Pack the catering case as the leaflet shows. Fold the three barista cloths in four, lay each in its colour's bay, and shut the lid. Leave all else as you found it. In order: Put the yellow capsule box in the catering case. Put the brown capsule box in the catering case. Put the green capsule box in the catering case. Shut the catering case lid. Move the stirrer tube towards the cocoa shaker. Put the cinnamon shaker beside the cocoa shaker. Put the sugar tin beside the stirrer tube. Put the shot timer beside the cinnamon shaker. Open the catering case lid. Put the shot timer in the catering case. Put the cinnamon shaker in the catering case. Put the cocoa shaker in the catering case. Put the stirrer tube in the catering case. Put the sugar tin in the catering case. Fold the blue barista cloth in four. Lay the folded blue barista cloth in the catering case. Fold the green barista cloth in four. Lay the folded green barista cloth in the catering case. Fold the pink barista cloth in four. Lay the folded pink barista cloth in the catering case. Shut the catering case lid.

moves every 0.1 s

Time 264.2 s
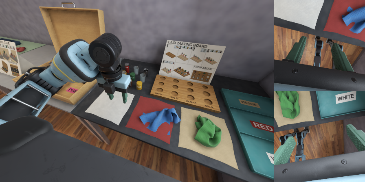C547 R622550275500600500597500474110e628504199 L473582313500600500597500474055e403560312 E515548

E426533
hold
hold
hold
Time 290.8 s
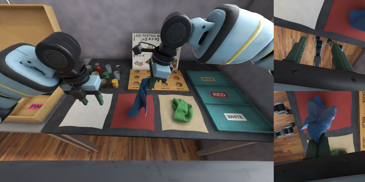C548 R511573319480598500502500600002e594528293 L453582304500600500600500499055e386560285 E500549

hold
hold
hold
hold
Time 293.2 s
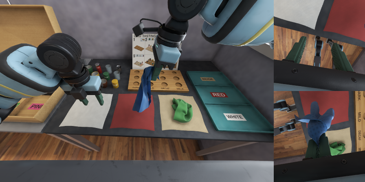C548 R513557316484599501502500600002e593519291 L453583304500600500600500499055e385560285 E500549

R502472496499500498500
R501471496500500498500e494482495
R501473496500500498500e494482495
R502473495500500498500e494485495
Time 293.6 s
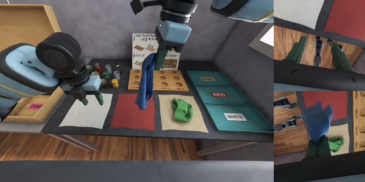C548 R514545314487599500501500600002e591512290 L453582304500600500600500499055e385560285 E500549

R502472495500500498500e494485495
R503474495500500498500e494486495
R502474496500500498500
R502486498
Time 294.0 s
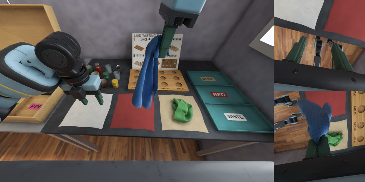C548 R515534312489599500501500600002e588505287 L453582304500600500600500499055e386560285 E500549

hold
hold
hold
hold
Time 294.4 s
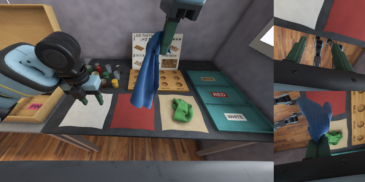C548 R515531312490600500501500600002e588505287 L453582304500600500600500499055e385560285 E500549

hold
hold
hold
hold
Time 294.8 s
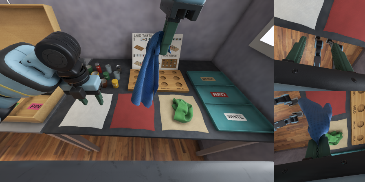C548 R515532312490600500501500600002e588505287 L453582304500600500600500499055e386560285 E500549

hold
hold
hold
hold
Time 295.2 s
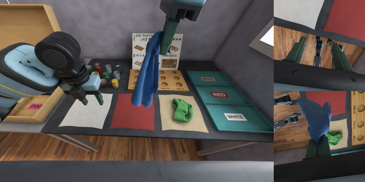C548 R515532312490600500501500600002e588505287 L453582304500600500600500499055e386560285 E500549

hold
hold
hold
hold
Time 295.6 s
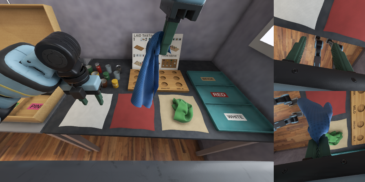C548 R515532312490600500501500600002e588505287 L453582304500600500600500499055e386560285 E500549

hold
hold
hold
hold
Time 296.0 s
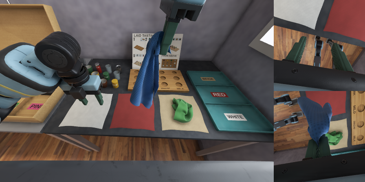C548 R515532312490600500501500600002e588505287 L453582304500600500600500499055e386560285 E500549

hold
hold
hold
hold
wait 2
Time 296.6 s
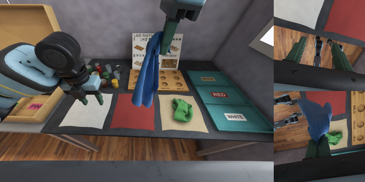C548 R515532312490600500501500600002e588505287 L453582304500600500600500499055e386560285 E500549

L502500501503506497503e495496497
L504500502506512494506e489491493
L505500502507513494500e486489491
L505499502506513494504e487490491
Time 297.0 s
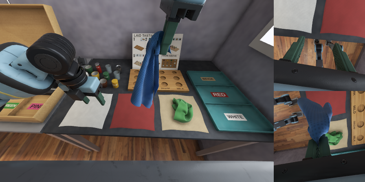C548 R515531312490600500501500600002e588505287 L455582305508599507598493483065e382557283 E500549

L505499501506514493500e488496490
L505499501507514493503
L505499501507514493500
L506500501506513493503
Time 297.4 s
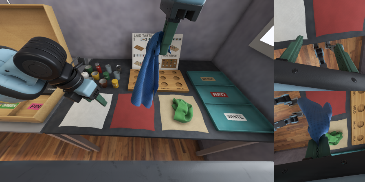C548 R515532312490600500501500600002e588505287 L457581305521597514591486461071e377557279 E500549

L505500501506513493500
L505499501506513493503
L505499501507514493500
L505499501507514493503
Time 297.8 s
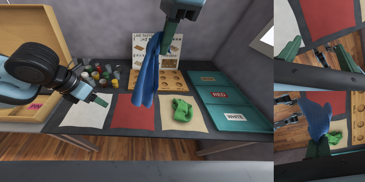C548 R515532312490600500501500600002e588505287 L459581306533593517581482444074e373559274 E500549

L505499501506513494500
L505498500506513494503
L505499500507513493500
L505499501507514493503
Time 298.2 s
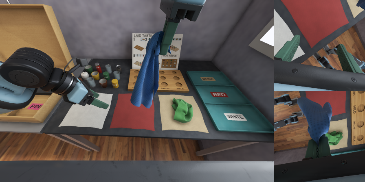C548 R515532312490600500501500600002e588505287 L461580306545587518566481427080e370561270 E500549

L505499500506514493500
L505498500506513493504
L505499500507513493500
L505499500507513493503
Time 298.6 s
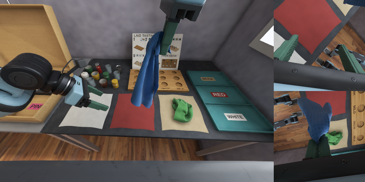C548 R515532312490600500501500600002e588505287 L464580306559579516545484412090e367564265 E500549

L505499500506513493500
L505499500506514494503
L505498499507514494500
L505498499507513493503e498503495
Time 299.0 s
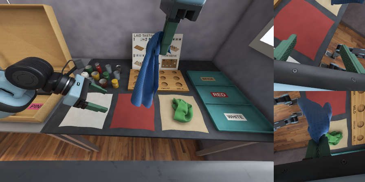C548 R515532312490600500501500600002e588505287 L466579305569572509524490403096e367567263 E500549

L505499499506513493500
L505499499506514493503
L505499499506514493500
L504498499506512494500
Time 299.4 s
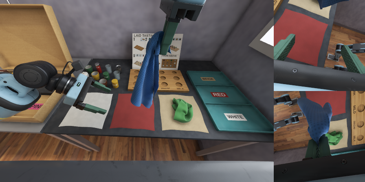C548 R515531312490600500501500600002e588505287 L468579305577564501503497400099e367569262 E500549

L503499499504507496500
hold
hold
hold
B500500502
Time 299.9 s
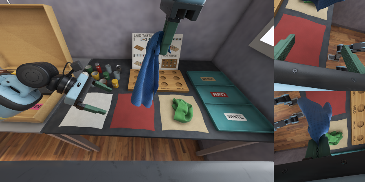C548 R515531312490600500501500600002e588505287 L469578305579562499499500400099e367571262 E500549

B501498510
B502496520
B504494531
B505492540
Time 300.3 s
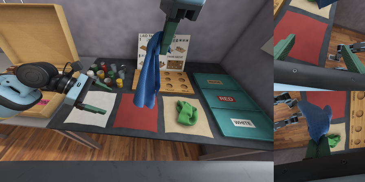C548 R515531312490600500501500600002e589505285 L469578305579562499499500400099e368571264 E500549

B506490549
B507489558
B508488565
B509486569
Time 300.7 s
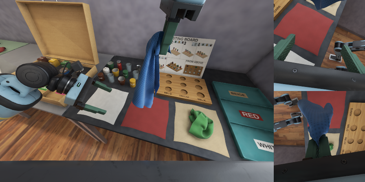C548 R515531312490600500501500600002e588505287 L468578305579562499499500400099e367571262 E500549

B509485574
B509485577
B510485579
B510485579
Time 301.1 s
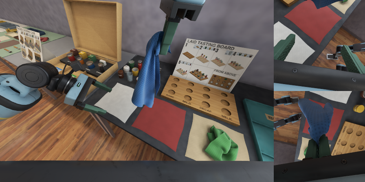C548 R515531312490600500501500600002e589505284 L469578305579562499499500400099e368571265 E500549

B510486577
B509486573
B509487569
B508488564
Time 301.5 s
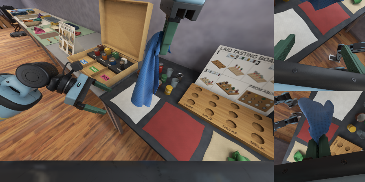C548 R515531312490600500501500600002e588505287 L469578305579562499499500400099e367571262 E500549

B507489557
B506490549
B505492540
B503494530
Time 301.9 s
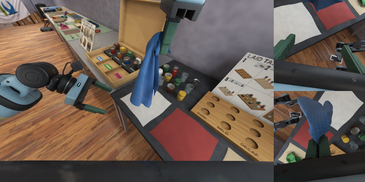C548 R515531312490600500502500600002e588505286 L469578305579562499499500400099e367571263 E500549

B502497520
B501499510
hold
hold
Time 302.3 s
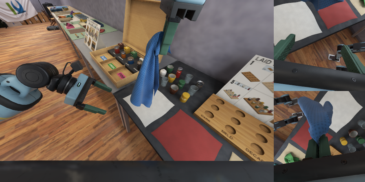C548 R515531312490600500501500600002e588505287 L469578305579562499499500400099e367571262 E500549

hold
hold
hold
hold
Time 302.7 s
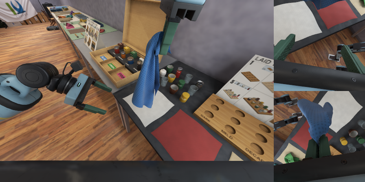C548 R515531312490600500501500600002e588505287 L469578305579562499499500400099e367571262 E500549

hold
hold
hold
hold
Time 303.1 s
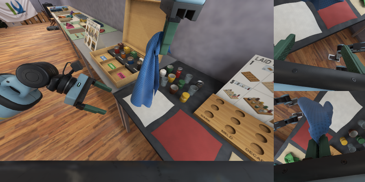C548 R515531312490600500501500600002e588505287 L469578305579562499499500400099e367571262 E500549

R500500500500499500500
R499501502501494499500
R498501504501489499500
R498501505501486499500
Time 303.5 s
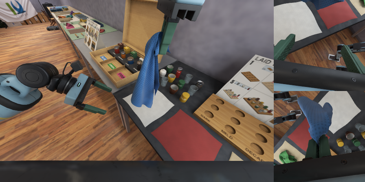C548 R514532313491600500490499600002e587505288 L469578305579562499499500400099e367571262 E500549

R498502505501486498500
R499502505502486498500
R499502505502486498500e498496499
R499502505501487499500e498491496
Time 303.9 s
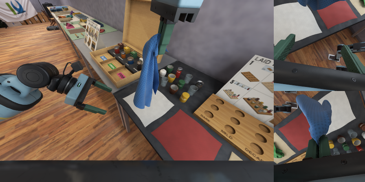C548 R514533315494600500469498595002e585506289 L469579305579562499499500400099e367571262 E500549

R499501504501487499500e497495498
R499502505502486499500e496501501
R499501505502486498500
R499501505502486498500
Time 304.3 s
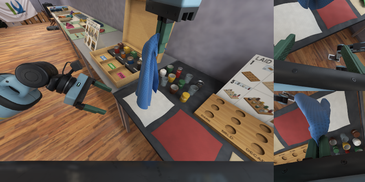C548 R513533317496600502450497587002e583505289 L469578305579562499499500400099e367570262 E500549

R498501504502486499500e497497500
R498502504501487499500e497493497
R499501504501487499500e497495498
R498501504501486498500
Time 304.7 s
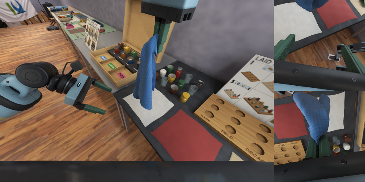C548 R513533319497600503433496574002e581503288 L469578305579562499499500400099e367571262 E500549

R498501505502486498500
R498502505502486499500
R498501505501486499500
R499501505501486498500
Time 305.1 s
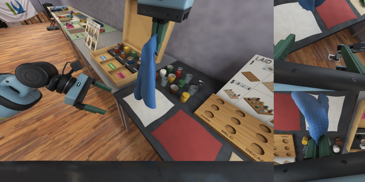C548 R512534321499600504420496560002e579505290 L469578305579562499499500400099e367570262 E500549

R499502505502487498500e497500501
R498502505502487499500e498495498
R498501505501486499500e498493497
R499501505501486499500e497496499
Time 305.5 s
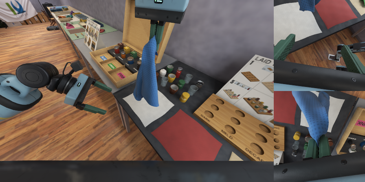C548 R511535324500600506408497540002e578504290 L469578305579562499499500400099e367571262 E500549

R499501505502486498500e497500500
R498502505502486498500e497502502
R498501505501486499500e497502502
R498501505501487499500
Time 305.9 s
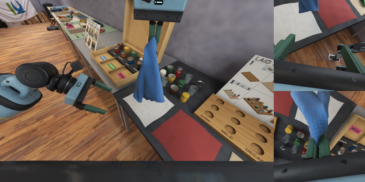C548 R511535326501600509402499522002e577504290 L469578305579562499499500400099e367571262 E500549

R499503505501488498500
R499500503501492499500
hold
hold
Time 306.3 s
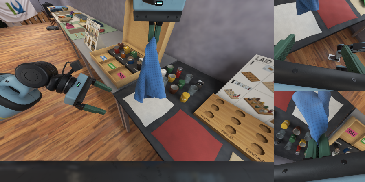C548 R510536327501600510401500510002e576505290 L469578305579562499499500400099e367570262 E500549

hold
hold
hold
hold
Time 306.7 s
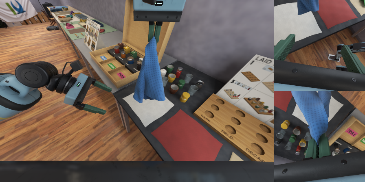C548 R510536327501600510401500511002e576505290 L469578305579562499499500400099e367570262 E500549

hold
hold
hold
hold
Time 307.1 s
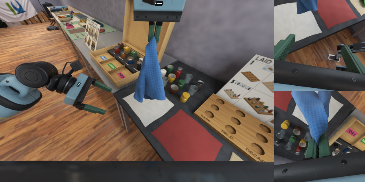C548 R510536327501600510401500511002e576505290 L469578305579562499499500400099e367570262 E500549

hold
hold
hold
hold
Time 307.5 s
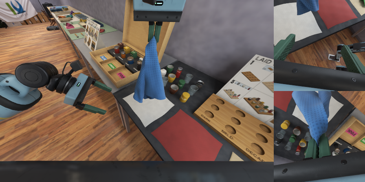C548 R510536327501600510401500511002e576505290 L469578305579562499499500400099e367570262 E500549

hold
hold
hold
hold
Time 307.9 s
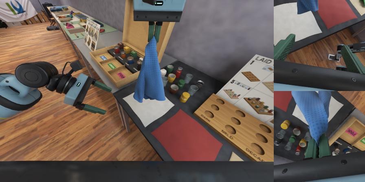C548 R510536327501600510401500511002e576505290 L469578305579562499499500400099e367570262 E500549

hold
hold
hold
hold
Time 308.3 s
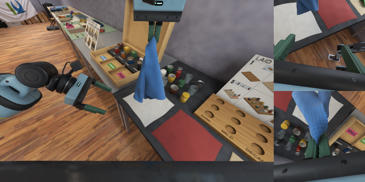C548 R510536327501600510401500511002e576505290 L469578305579562499499500400099e367570262 E500549

hold
hold
R499500498500494500500 L503499503500502497495
R498499497500489500500 L506499506499503495491
R498500497500487500500 L507499507498504494500
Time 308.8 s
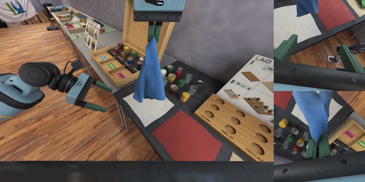C548 R510536326500600510400500505002e576505291 L469578306580560498497500400090e369572263 E500549

R498500497500487500500 L506499507499504494495
R498500497500487500500 L506499507499504494500
R497500496500488500500 L507499506499504494496
R497500496500488500500e501500500 L507500507499504494500
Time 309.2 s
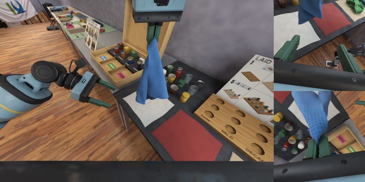C548 R509536325499599510401500483002e577506291 L473577309585551490490498401081e372576265 E500549

R497500497500487500500e501499500 L507499507499504494495
R498499497500487500500 L507499507499504494500
R498500497500487500500 L507499506499504494496
R498500497500488500500 L507500507499504495500
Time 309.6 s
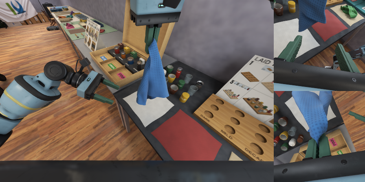C548 R508536324497599510407500464002e577508292 L476578312589543484483498401072e377580268 E500549

R498499496500488500500 L506499507499504495495
R498500496500487500500 L506498507498504494500
R498501497500487500500 L506499507498504494495
R497500497499488500500 L506499507499504494500
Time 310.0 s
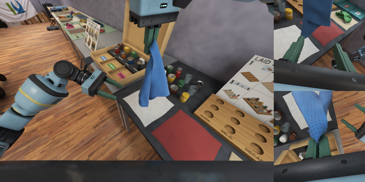C548 R507536322495599509414500449002e577509293 L478577315591536478478497403062e382583272 E500549

R497500497500488500500 L506500506499504494496
R498500497500487500500e501500500 L507499507499504494500
R498500496500487500500 L507499508499504494495
R498499496500488501500 L506499508499504494500
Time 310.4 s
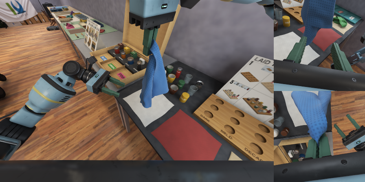C548 R506537321493599508427500432002e577510293 L481577319592526471471498404053e388587275 E500549

R498500496500488500500 L506500507499504495496
R498500496500487500500 L506498507499504495500
R498500496500487500500 L506498507499504494495
R498500496500488500500 L506499507499504494500
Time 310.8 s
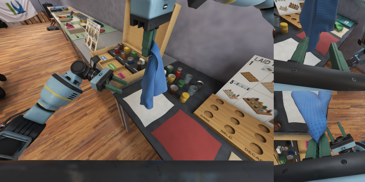C548 R505537319492599506441500419002e577511294 L484577322592517465464499407044e394588278 E500549

R498500497500488500500 L505500506499504495500
R499500498 L503500504499502497500
R500500499499498500500
hold
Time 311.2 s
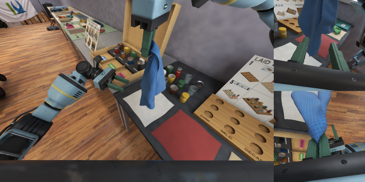C548 R504537318491599505450500413002e577512294 L485577324591512461461500408044e398589280 E500549

L500500499500500500500
hold
hold
hold
hold
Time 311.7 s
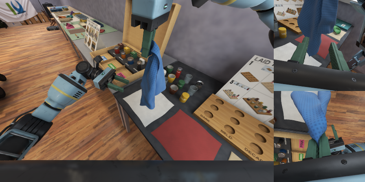C548 R504537318491600505450500413002e577512294 L485577324591512461461500408044e398589280 E500549

hold
hold
hold
hold
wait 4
